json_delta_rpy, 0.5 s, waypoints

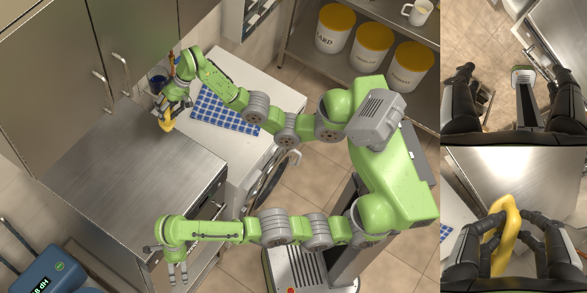R 662 -316 1323, 44 20 -88, 80 36 48, 18, tips 18 -17 145, 18 17 146, -18 2 142, -18 -8 144. L 683 196 1280, 0 0 -100, 0 -100 0, 126, tips 18 74 147, 18 -74 147, -18 -74 147, -18 74 147. Camera 664 680 2802, -10 -49 -87, -99 16 3

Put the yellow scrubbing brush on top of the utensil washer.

{"right": {"position": {"x": 91.4, "y": 69.4, "z": -10.5}, "rotation": {"roll": 0.0, "pitch": 0.0, "yaw": -1.7}, "grip": 0.02, "thumb": {"thumb_x": 0.0, "thumb_y": 20.4, "thumb_z": -9.5}, "index": {"index_x": 0.0, "index_y": -33.0, "index_z": -18.0}, "middle": {"middle_x": 0.0, "middle_y": -19.5, "middle_z": -12.0}, "ring": {"ring_x": 0.0, "ring_y": 18.0, "ring_z": -8.0}}, "left": {"position": {"x": -0.2, "y": 0.6, "z": 0.2}, "rotation": {"roll": -0.1, "pitch": 0.0, "yaw": 0.0}}}
